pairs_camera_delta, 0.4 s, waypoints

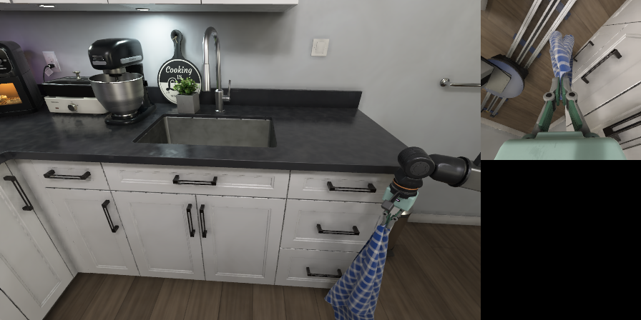R 483 205 733, -1 87 50, -64 -38 66, 3. Base. Camera 1314, 1 -87 -50

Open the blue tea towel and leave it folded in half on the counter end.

position x=+0 y=-2 z=-1 rotation rx=+0.1 ry=+0.0 rz=+0.0 grip=+2 | base forward=+0 left=+0 turn_left=+0.0
